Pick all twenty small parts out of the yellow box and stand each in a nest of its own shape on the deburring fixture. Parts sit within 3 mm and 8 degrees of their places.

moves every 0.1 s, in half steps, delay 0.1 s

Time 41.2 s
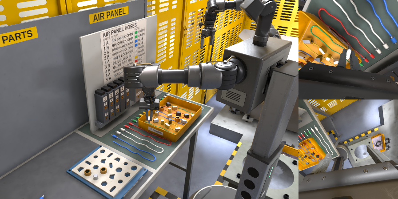C530 R605646700500600500571500571110e659565673 L499710555500600500400500506012e483617504

L436500398498490501500
L435498396498490501500
L436498398500490500500
L436500398500490500500
L436502398500490500500
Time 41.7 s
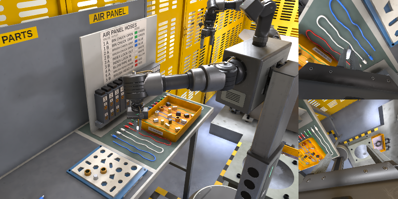C530 R605646700500600500571500571110e659566672 L482710528501600500400501497012e486615473

L434502399498490501500e527494423
L434504399498490501500e530494428
L436508400499490503500e526496439
L437514397501490502500e526502443
L436520400500490500500e524506457
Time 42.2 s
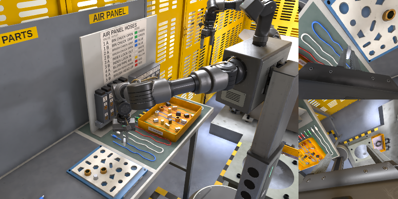C530 R605646700500600500571500571110e659565673 L468711506500600500401500490012e491615459

L437526401500490500500e517508470
L444536411498490501500e510512484
L454542427e505514496
L472540456499496503500e499512503
L486532480e495506509
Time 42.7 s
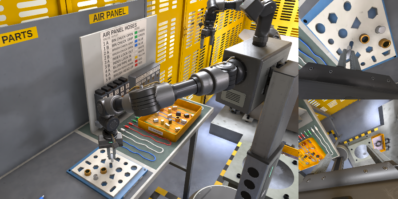C530 R604645700500600500571500571110e659566672 L454719485500600500401500483012e495617453

L498518496e495504507
L501506502500500500500e499504503
Le500502500
hold
hold
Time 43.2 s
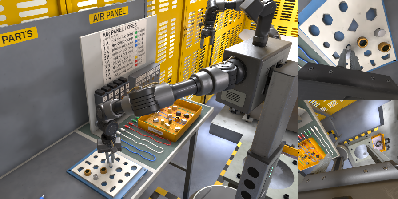C530 R605646700500600500571500571110e659566672 L453723484500600500402500482012e494618454

L502508499
L501514502
L501518502
L500518500
L502516499
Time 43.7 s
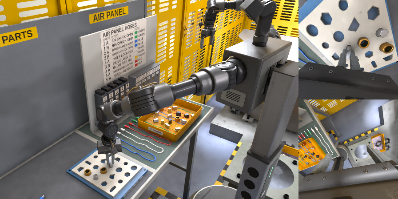C530 R605646700500600500571500571110e659565673 L453726484500600500402500482012e494619455

L500512500502500499510
L500506500502500499508
L500502500
hold
L500498500
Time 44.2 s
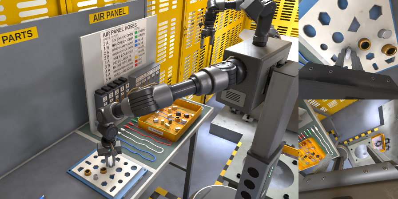C530 R605646700500600500571500571110e659565673 L453728484500600501402500482020e493620456

L500486500
L501470502
L509450509
L517438523
L538454551
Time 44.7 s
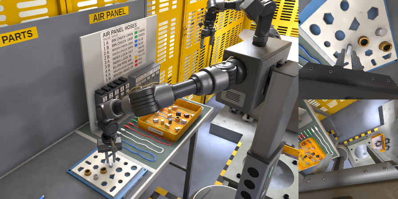C530 R604646700500600500571500571110e659565673 L454721485500600501402500482020e494618454

L558478579500498500513
L568496596
L570500600499498498500e478500542
L571502601499498498500e473500555
L572500601e472502562
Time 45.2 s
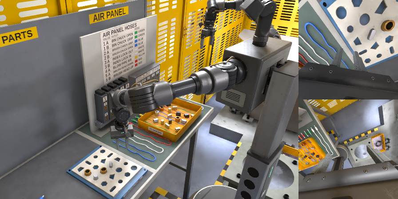C530 R605646700500600500571500571110e659565672 L468717505500600500402500481033e493617456

L573500598500498500500e474508566
L572500599500498500500e474510575
L570500600502496499500e474506581
L572500599
L572500599
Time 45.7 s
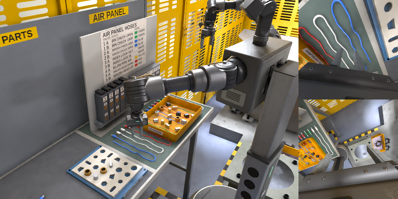C530 R605646700500600500571500571110e659565673 L486717529500600501402500479033e486618473

L572498599500498500500
L572500599
L572500599499498498500
L572500601499498498500e502508621
L570500600e510506624
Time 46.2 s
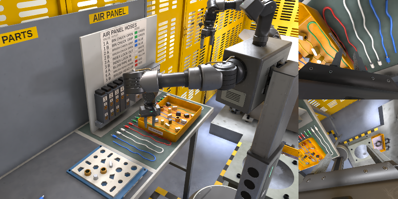C530 R605646700500600500571500571110e659565673 L503717553500600500403500477033e483621499

L570500600500498500500e518508620
L571504597e525512617
L563514585502498499500
L551524569
L529530542
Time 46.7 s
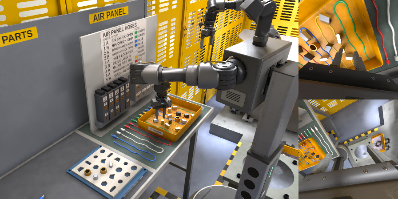C530 R605646700500600500571500571110e659566672 L520719575500600500403500475033e488624527

L511530515
L500522500
hold
hold
hold
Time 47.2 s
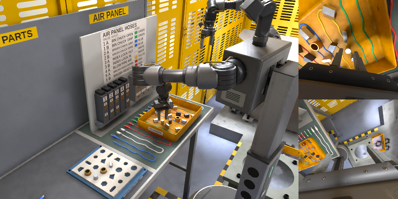C530 R604646700500600500571500571110e659565672 L522724579501600500403501475033e491629533

hold
L500514500498500501500
L501528497
L501534497
L501526497501498502500
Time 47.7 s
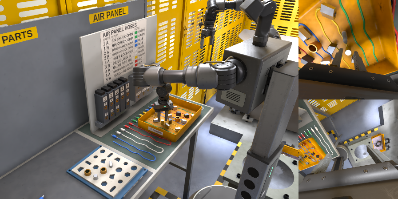C530 R605646700500600500571500571110e659566672 L522728578500600500403500475033e492632534

L500514500
hold
hold
L500500500500500500467
hold
hold
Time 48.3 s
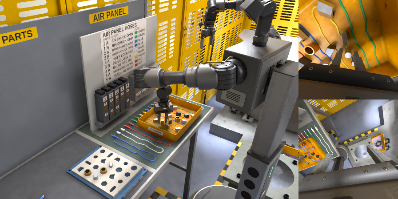C530 R605646700500600500571500571110e659566672 L522730579499600500403499474033e492633534

hold
hold
hold
L502498499
L500486500
L496470497
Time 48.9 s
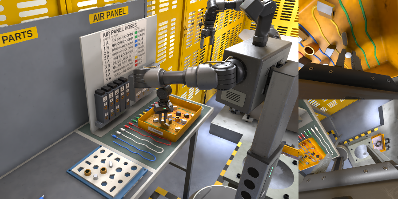C530 R605646700500600500571500571110e659566672 L522729578499600500403499474018e492633534

L485444487
L469428473
L448430452e470438437
L429446434
L416468422
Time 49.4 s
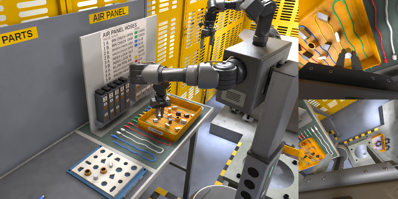C530 R605646700500600500571500571110e659566672 L515716572499600500403499475018e488624527

L410486419
L408496418
L407498416
L409498417e498486408
L409500417e502484412
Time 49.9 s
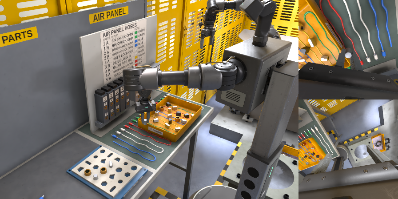C530 R604646700500600500571500571110e659566672 L493713553500600500403500474018e483619501

L408500420
L410500419
L408500418
L409502417500498500500
L409504417
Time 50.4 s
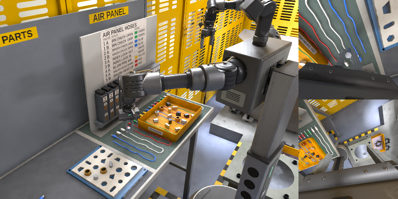C530 R605646700500600500571500571110e659565672 L471713533500600500403500474018e484616482

L410504419e507496468
L409506417e502492481
L408508420e501496493
L410512419e500510500
L410518419e496514515
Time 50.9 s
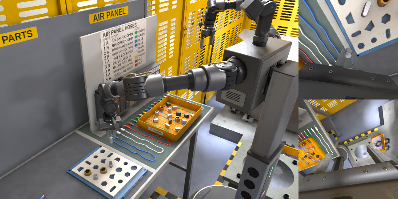C530 R605646700500600500571500571110e659565673 L449715514500600500403500474018e486616475

L420526425e493524528
L429528439
L454530460
L477528480
L496518495
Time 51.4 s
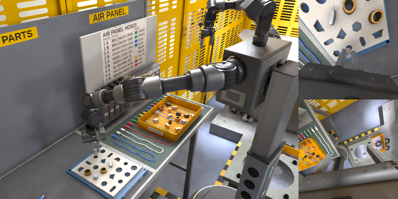C530 R604646700500600500571500571110e660565673 L432721499500600500403500474018e485621482

hold
hold
hold
hold
L501506502
L501514502
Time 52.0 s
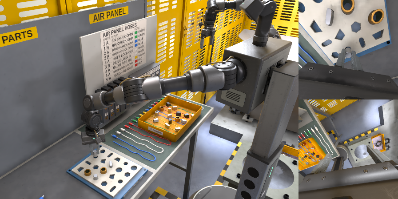C530 R605646700500600500571500571110e659565673 L432723499500600500404500474018e485623483

L500520500
L500518500
L500516500
L500512500500500500510
L500506500500500500508
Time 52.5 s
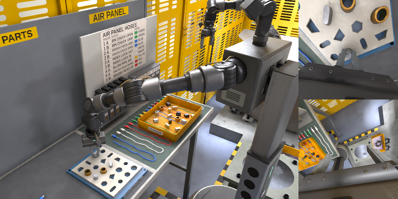C530 R605646700500600500571500571110e659565673 L432727499500600500404500474018e485627485

hold
L500500500
L500498500
L500488500
L500472500
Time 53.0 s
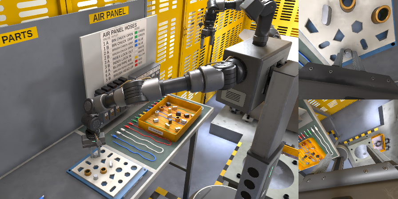C530 R605646700500600500571500571110e659565673 L432727499500600500403500474026e485627485

L503444501
L510428506
L539442530499502498500
L569474556499506498506
L587496571499508498500e506484471
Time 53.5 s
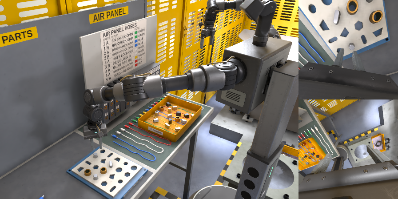C530 R605646700500600500571500571110e659565673 L436715502500600500403500475026e485619479

L592500576500508500500e504486480
L592500576500510500500
L593500578500510500500
L594500577501510497500
L592500576501508497500
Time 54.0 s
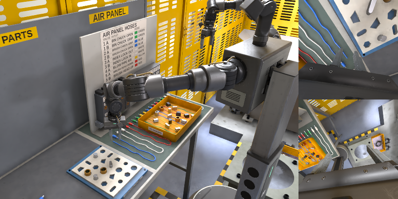C530 R605646700500600500571500571110e659565673 L460715522499600500401499483032e486616476

L592500576501510497500e491500537
L592500576500510500500e489500552
L592500576500510500500
L592500576500508500500
L592500576501508497500
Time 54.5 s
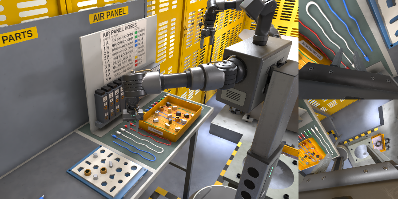C530 R605646700500600500571500571110e659565673 L480715538499600500401499490032e484617484

L592500576501510497500
L590500577500510500500e497508586
L591500574500510500500e501506595
L592500576500510500500e506506601
L592498576500510500500e512506605
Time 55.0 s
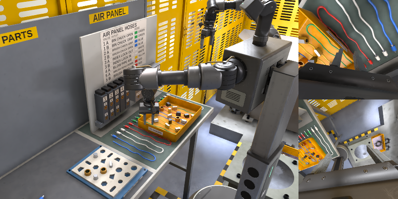C530 R605646700500600500571500571110e659565673 L505715558500600500400500498032e484620509

L592500576500510500500
L592500576499508498500
L591504574499508498500e536498618
L590510572500508500500e543494617
L576522561500508500500e541506596
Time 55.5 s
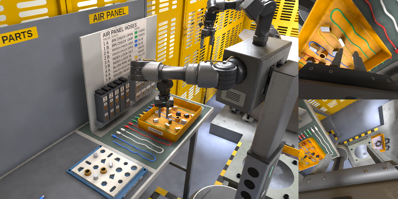C530 R604646700500600500571500571110e659565673 L525716575500600499400500505032e489621530

L558534548e537528569
L533536527502502499500e524532537
L511532510
L500518500
L499508498
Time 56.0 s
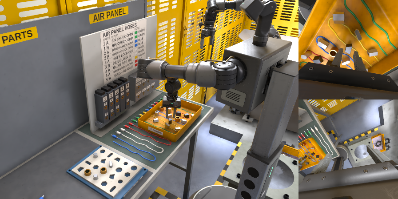C530 R605646700500600500571500571110e660565673 L535723583500600500400500508032e496626546

hold
hold
hold
L499514498
L499526498
